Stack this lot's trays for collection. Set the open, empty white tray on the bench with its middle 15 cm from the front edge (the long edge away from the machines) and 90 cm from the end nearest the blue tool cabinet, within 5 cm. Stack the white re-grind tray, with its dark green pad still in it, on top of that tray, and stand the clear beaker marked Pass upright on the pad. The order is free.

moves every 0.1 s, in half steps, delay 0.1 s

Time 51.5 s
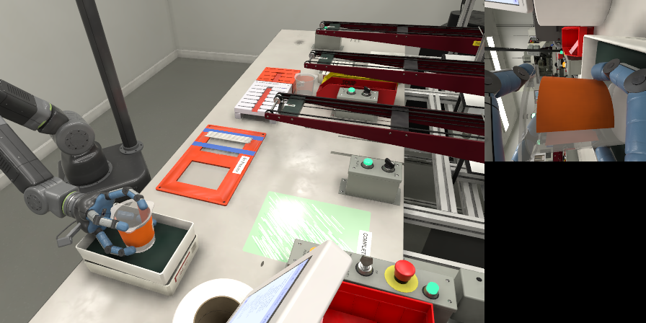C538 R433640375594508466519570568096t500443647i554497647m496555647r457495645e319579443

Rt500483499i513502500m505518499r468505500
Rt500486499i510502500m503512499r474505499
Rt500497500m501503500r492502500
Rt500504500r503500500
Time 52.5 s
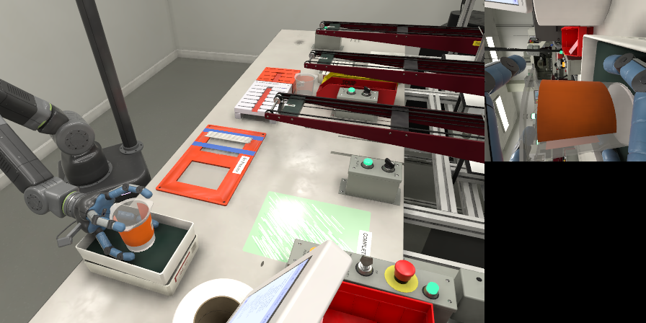C538 R433640375594508466519570568120t500432646i568500647m500568647r431500646e319579443

R468484509e481492533
R451474517e461494550
R441462520e459490568
R433448524e463486588
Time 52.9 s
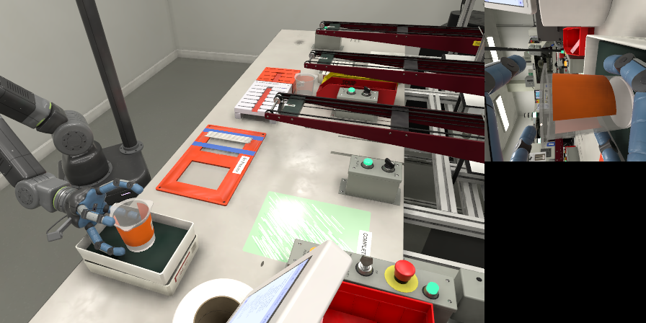C538 R426637377594508466519570568120t500432646i568500647m501568647r432500647e316577448

R433438527e456494595
R439438524e457502588
R449444518
R472466511
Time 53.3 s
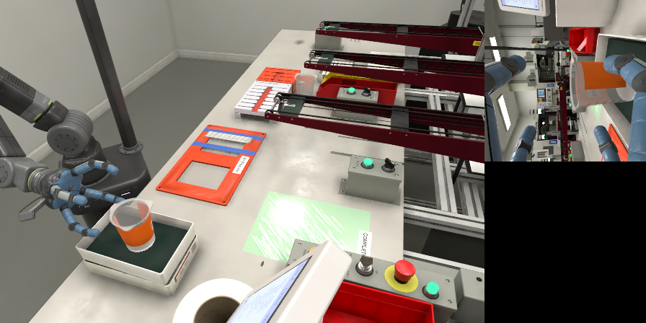C538 R414626382593508465519570568120t500432646i568500647m501568647r432500647e308576465

R488486505
hold
hold
hold
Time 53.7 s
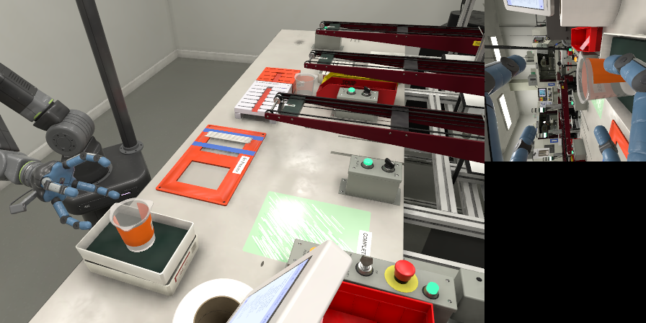C538 R412623383594508466519570568120t500432646i568500647m501568647r432500647e306576471

hold
hold
hold
hold
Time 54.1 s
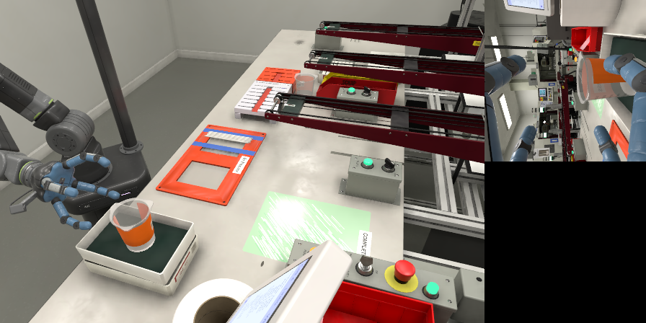C538 R412623383594508466519570568120t500432646i568500647m501568647r432500647e306576471

hold
hold
hold
hold
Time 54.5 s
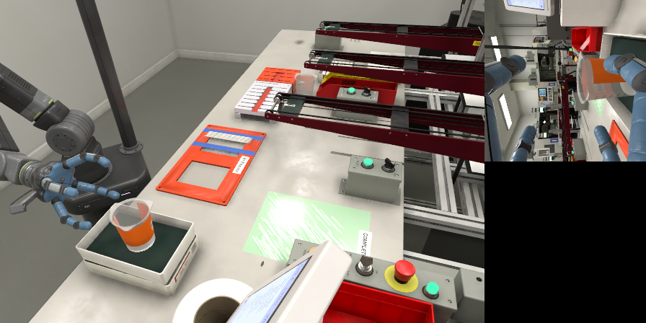C538 R412623383594508466519570568120t500432646i568500647m501568647r432500647e306576471

done
